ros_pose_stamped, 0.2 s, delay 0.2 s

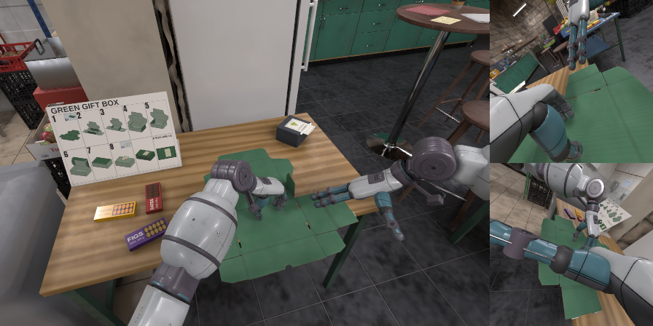R 587 -237 874, -2 -5 -100, 53 85 -5, 119, tips 154 1 39, 38 177 120, 6 190 126. L 714 -5 815, 1 -2 -100, -31 95 -2, 55, tips 21 -20 153, 29 -96 155, 5 -96 154. Base. Camera 243 205 1505, 71 -20 -68, -28 -96 -1
right_pose: {position: {x: 0.5867, y: -0.2373, z: 0.8736}, orientation: {x: -0.275, y: -0.961, z: 0.027, w: 0.003}}
right_gripper: {position: 0.1190}
right_thumb: {thumb_x: 0.1540, thumb_y: 0.0008, thumb_z: 0.0388}
right_index: {index_x: 0.0379, index_y: 0.1772, index_z: 0.1196}
right_middle: {middle_x: 0.0063, middle_y: 0.1900, middle_z: 0.1256}
left_pose: {position: {x: 0.7143, y: -0.0052, z: 0.8146}, orientation: {x: -0.157, y: 0.988, z: -0.011, w: 0.001}}
left_gripper: {position: 0.0551}
left_thumb: {thumb_x: 0.0211, thumb_y: -0.0204, thumb_z: 0.1533}
left_index: {index_x: 0.0294, index_y: -0.0957, index_z: 0.1550}
left_middle: {middle_x: 0.0055, middle_y: -0.0960, middle_z: 0.1544}
base: {forward: 0.0000, left: 0.0000, turn_left: 0.000}

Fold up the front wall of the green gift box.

right_pose: {position: {x: 0.4979, y: -0.1981, z: 0.8496}, orientation: {x: -0.346, y: -0.938, z: 0.011, w: 0.003}}
right_thumb: {thumb_x: 0.1540, thumb_y: 0.0008, thumb_z: 0.0386}
right_index: {index_x: 0.0372, index_y: 0.1766, index_z: 0.1201}
left_pose: {position: {x: 0.7164, y: -0.0044, z: 0.7846}, orientation: {x: -0.151, y: 0.988, z: -0.009, w: 0.002}}
left_gripper: {position: 0.0552}
left_thumb: {thumb_x: 0.0212, thumb_y: -0.0201, thumb_z: 0.1533}
left_index: {index_x: 0.0294, index_y: -0.0960, index_z: 0.1550}
left_middle: {middle_x: 0.0055, middle_y: -0.0954, middle_z: 0.1545}
